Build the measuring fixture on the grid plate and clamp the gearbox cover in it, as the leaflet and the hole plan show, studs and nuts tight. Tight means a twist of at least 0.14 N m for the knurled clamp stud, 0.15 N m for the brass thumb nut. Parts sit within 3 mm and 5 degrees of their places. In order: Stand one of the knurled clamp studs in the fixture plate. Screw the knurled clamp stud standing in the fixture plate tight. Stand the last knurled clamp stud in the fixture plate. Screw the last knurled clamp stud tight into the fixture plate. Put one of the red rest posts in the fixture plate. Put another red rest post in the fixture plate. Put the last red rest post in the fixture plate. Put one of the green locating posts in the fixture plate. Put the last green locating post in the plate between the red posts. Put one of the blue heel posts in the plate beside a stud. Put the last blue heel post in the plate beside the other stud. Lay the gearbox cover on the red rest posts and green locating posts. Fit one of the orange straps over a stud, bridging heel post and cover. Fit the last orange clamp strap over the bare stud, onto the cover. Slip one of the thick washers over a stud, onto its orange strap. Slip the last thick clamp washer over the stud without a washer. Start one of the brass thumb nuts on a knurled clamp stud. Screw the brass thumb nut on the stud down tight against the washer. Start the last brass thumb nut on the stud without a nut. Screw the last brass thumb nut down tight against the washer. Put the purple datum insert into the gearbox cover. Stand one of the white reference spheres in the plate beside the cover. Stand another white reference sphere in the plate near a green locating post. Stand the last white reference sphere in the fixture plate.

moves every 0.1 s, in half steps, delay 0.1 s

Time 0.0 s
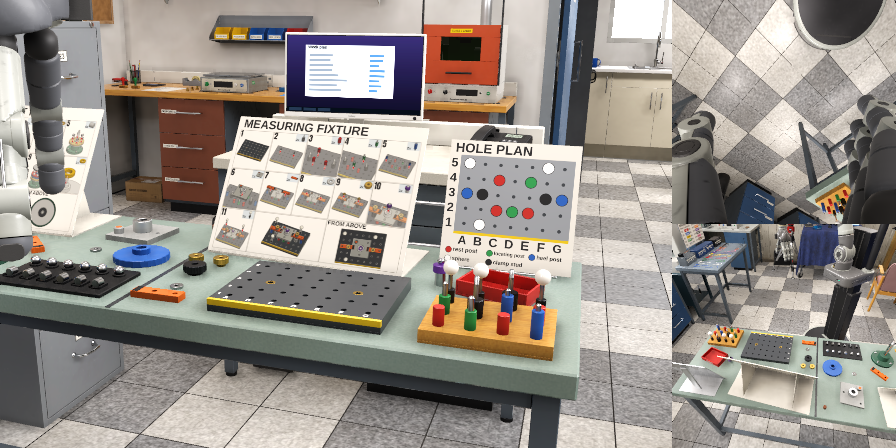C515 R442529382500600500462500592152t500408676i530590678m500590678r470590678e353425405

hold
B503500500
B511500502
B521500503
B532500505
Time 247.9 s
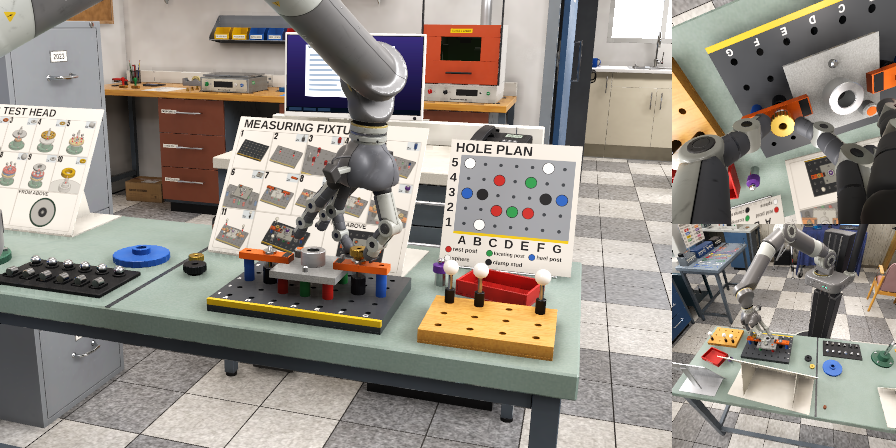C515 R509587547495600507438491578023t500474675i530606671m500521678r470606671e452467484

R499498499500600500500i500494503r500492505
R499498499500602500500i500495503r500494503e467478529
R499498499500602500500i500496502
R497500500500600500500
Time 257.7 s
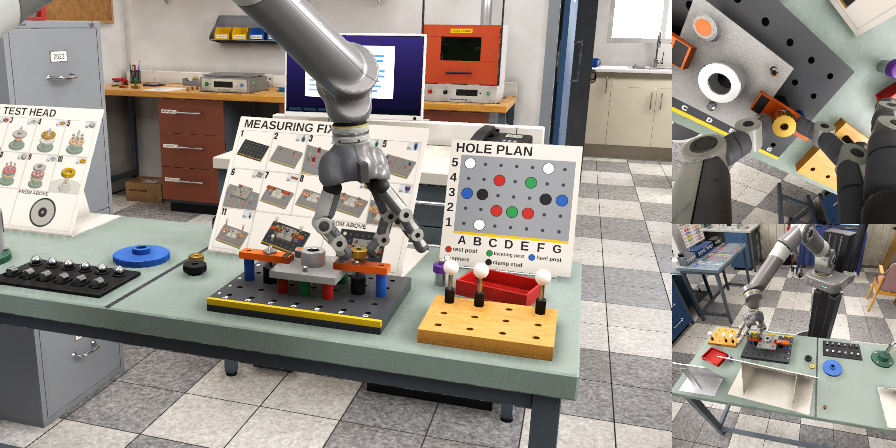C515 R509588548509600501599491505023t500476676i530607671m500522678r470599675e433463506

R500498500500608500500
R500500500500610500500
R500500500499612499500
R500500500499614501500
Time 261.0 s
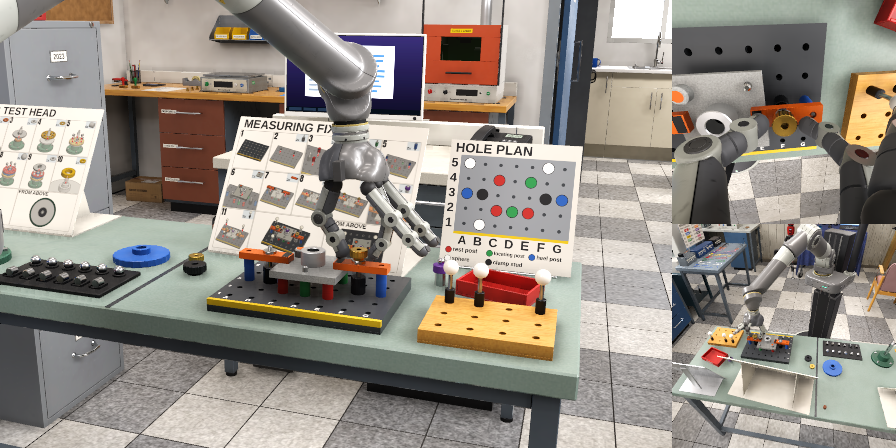C515 R509588548509600498598491481034t500471676i530620661m500527679r470621661e431464508

R500498497501396501500
R500500497501398501500
R501500499500398500500
R500500500500396500500
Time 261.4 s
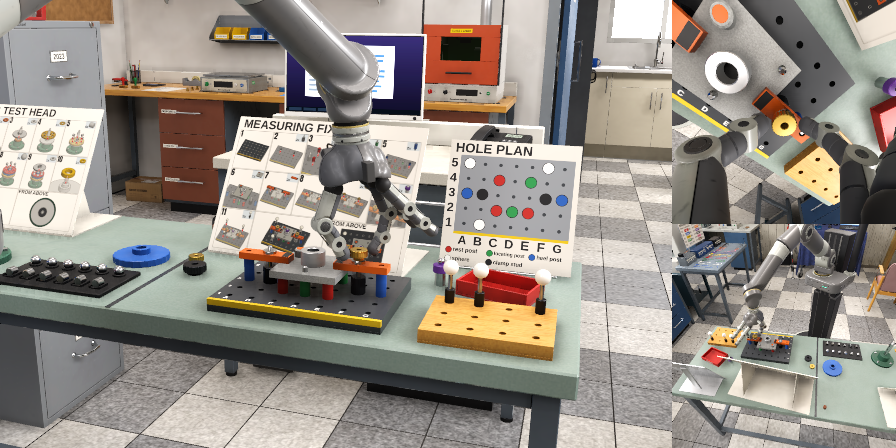C515 R509587547507600505581491558034t500471676i530624657m500527679r470624658e438461498

R500500500500398500500
R501500499500398500500
R501500499499398501500
R500500500500398503500
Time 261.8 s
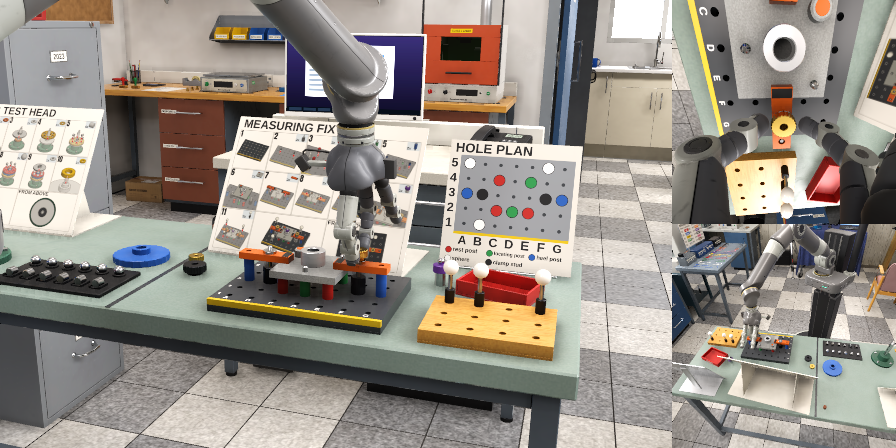C515 R509587547502600508515491598034t500471676i530625657m500527679r470623658e446463489

R500500500501398501500
R501500499500398500500
R500500500500398500500
R500500503500398500500
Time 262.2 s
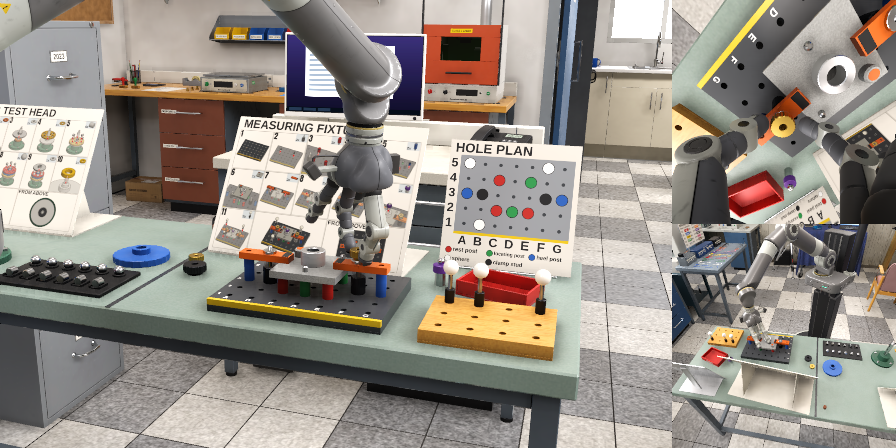C515 R509587547495600507440492580034t500471676i530625657m500527679r470623658e453467484

R501502501500400500500
R501500501500430500500
R500500500500470500500
R500500500
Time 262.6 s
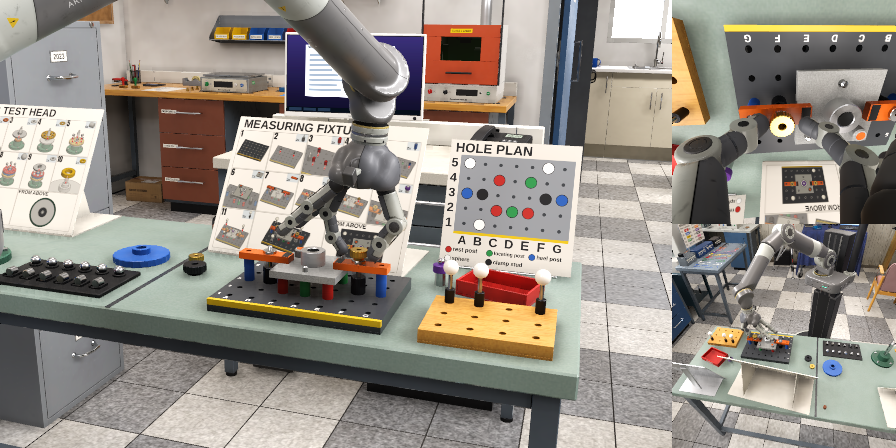C515 R509587547492600503405491531034t500470676i530625657m500527679r470623658e455471482

hold
hold
hold
Rt500504500m500494499
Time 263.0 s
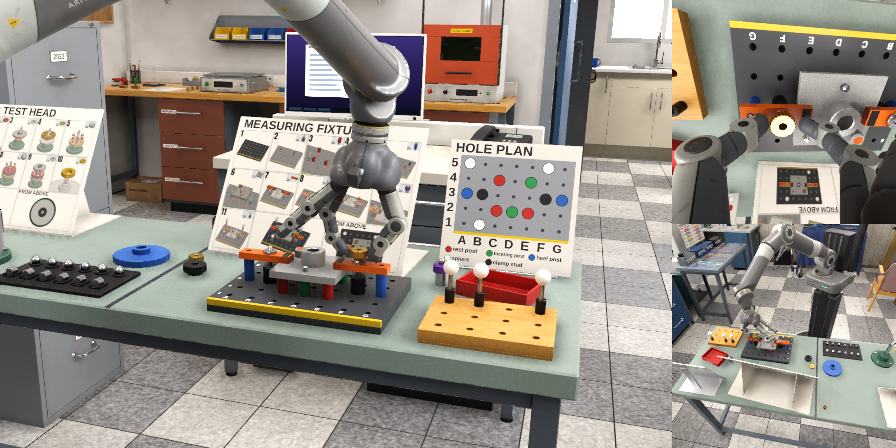C515 R509588547492600503405492530034t500470676i530625657m500527679r470623658e455471482

hold
Rt500504500m500494499
Rt500499500m500495500
R499500499500508500500t500505499i500499501m500493498r500501499
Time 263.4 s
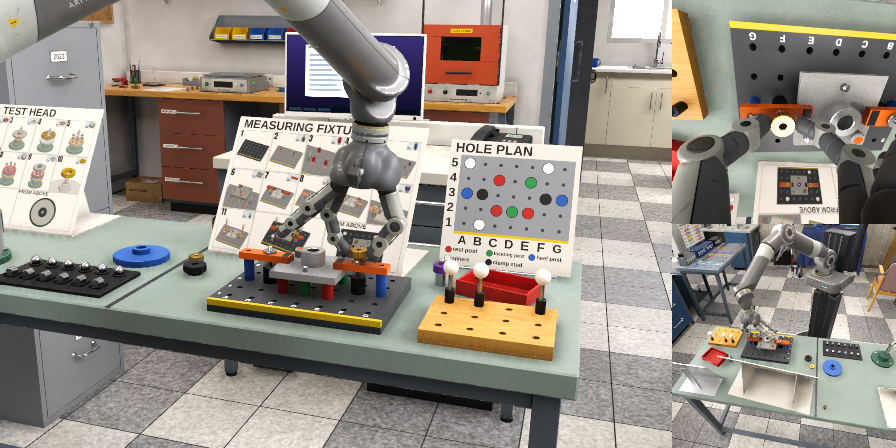C515 R509587547492600503405492530027t500473676i530625657m500523678r470623658e455471482

R500500500499530501500t500513496i500495504m500481493r500497502
R500500500500556500500t500521492i500493506m500472487r500494505
R500498500500578500500t500521492i500493506m500471486r500492507
R499498499500594500500t500521492i500492506m500470486r500493505
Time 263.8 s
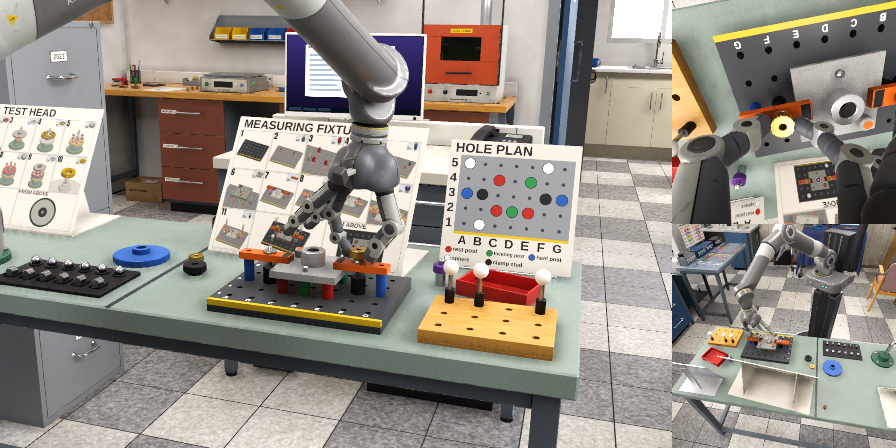C515 R509588547494600506424491565023t500474675i530619662m500521677r470615665e453469483

R500498500500600500500i500492506r500495504
R499498499500600500500i500492506r500495503
R499498499500598500500i500492505r500494504
R499498499500598500500i500492505e467480532
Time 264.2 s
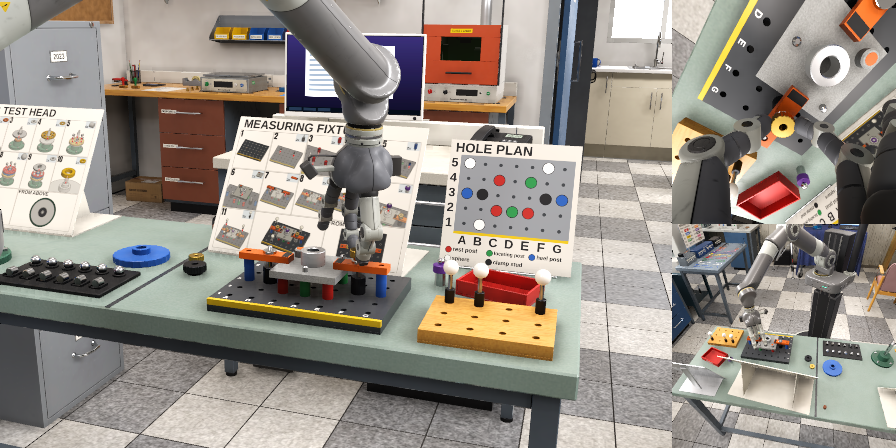C515 R509588547499600508490492599023t500475675i530609669m500521677r470608670e448464487

R499498499500600500500i500495503r500495503
R499498499500602500500i500494503m500469486
R499498499500604500500
R499498499499602499500i500496502r500498501
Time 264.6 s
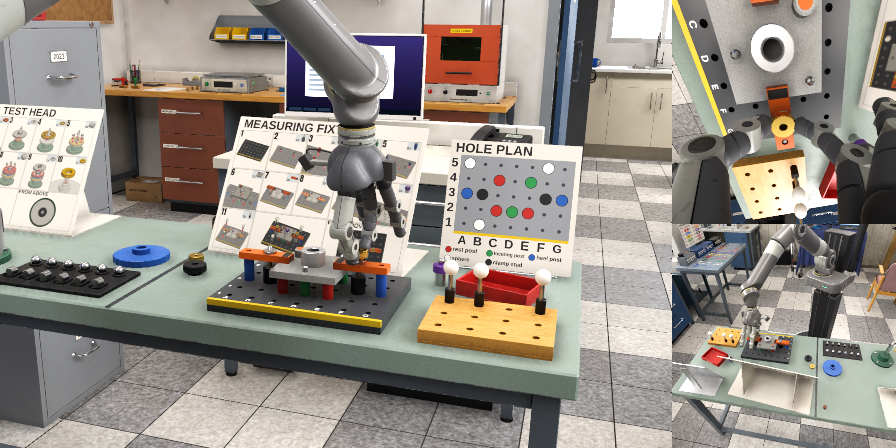C515 R509588548505600507563491577023t500475675i530601673m500521678r470603673e441462496

R499498499499604499500i500496502r500498501
R499500499500606500500
R500500497500608500500i500496502r500498501
R499498499500608500500
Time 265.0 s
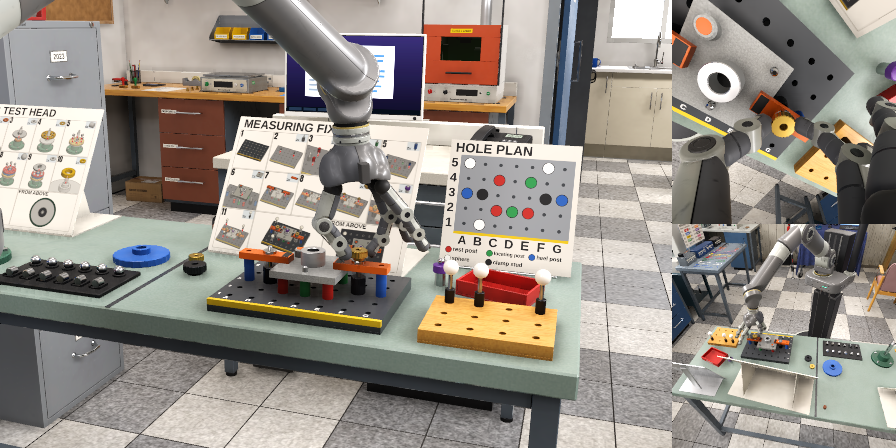C515 R510588548508600501599491507023t500475675i530598675m500521678r470602674e433463506

R499500499497608500500
R499500499497610500500i500498500r500498501
R499500499500612500500
R499500499500614500500
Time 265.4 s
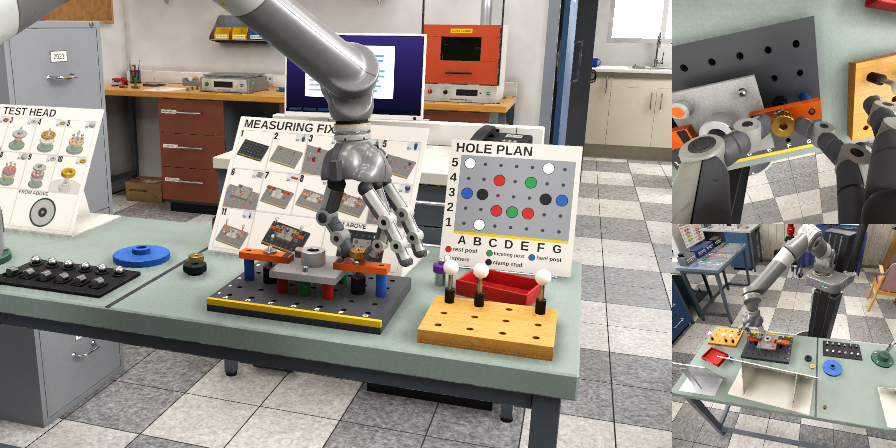C515 R510588548506600494571492430023t500475675i530595676m500521678r470600675e428470515

R499500499500616500500
R499500499500616500500
R499500499500614500500
R499498499499600501500
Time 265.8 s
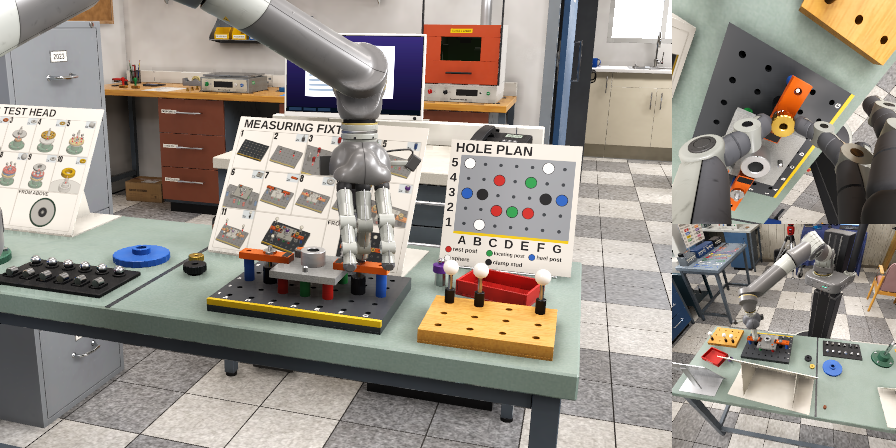C515 R510588547499600492491492401023t500475675i530595676m500521678r470599675e426478522

R499498499499582501500
R499500499500562500500
R497500500500546500500
R497500500500538500500
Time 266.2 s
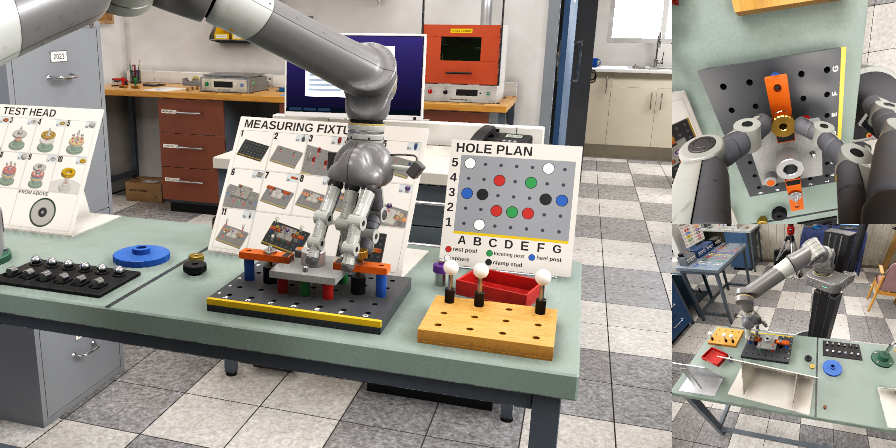C515 R510588547495600493445491417023t500475675i530595676m500521678r470599675e426482524

R499498499500536500500
R499498499500530500500
R499500499500520500500
R499498499500498500500
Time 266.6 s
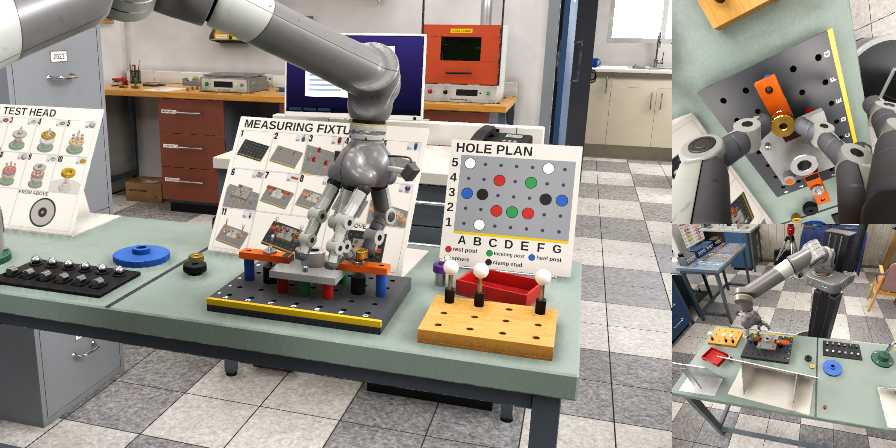C515 R510588547494600494429492430023t500475675i530595676m500521678r470599675e425484524

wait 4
Rt500516494m500475489r500499500
Rt500506498m500490497
Rt500499500m500501500r500501500
R500500500t500498500m500502500r500501500
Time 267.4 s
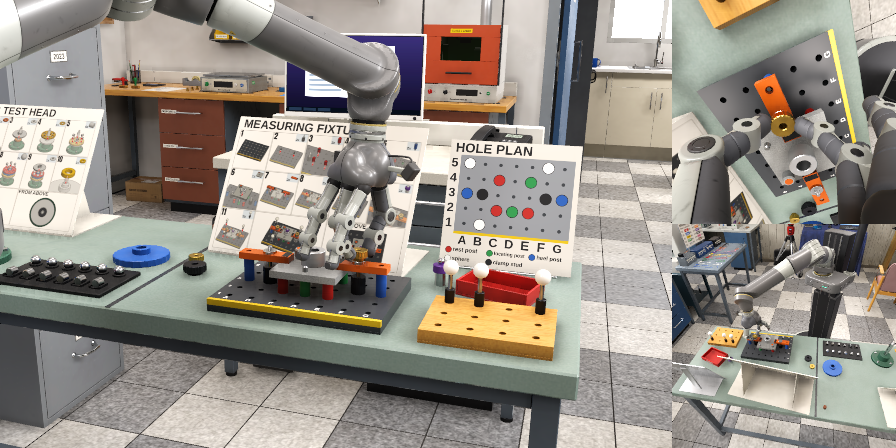C515 R510588547494600494431492428025t500473676i530595676m500522678r470599675e425483524

R500500500t500498500m500503500
Rt500497500m500503500
Rt500495500i500513493m500506500r500511493
Ri500517491m500505500r500518488
